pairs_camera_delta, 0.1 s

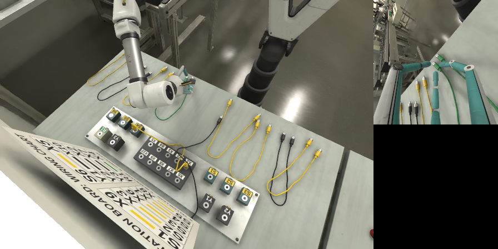R -7 -204 834, 27 -38 88, -19 88 44, 25, tips 0 -22 199, 15 9 200, -15 9 199. Base. Camera 688, -2 -46 -89

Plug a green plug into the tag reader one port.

position x=-1 y=-9 z=+13 rotation rx=+0.5 ry=-0.2 rz=-0.5 grip=+1 index index_x=+0 index_y=+0 index_z=+0 middle middle_x=+0 middle_y=+1 middle_z=+0 | base forward=+0 left=+0 turn_left=+0.0
